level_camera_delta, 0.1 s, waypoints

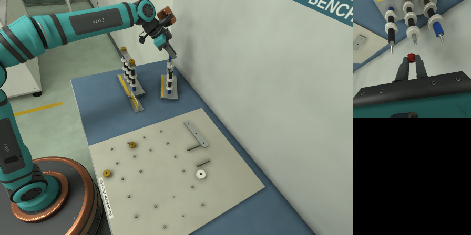R 33 478 807, 63 78 3, -4 0 100, 17. Base. Camera 701, 7 75 65, 100 -10 0

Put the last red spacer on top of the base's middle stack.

R490506516500500500483 B500500499
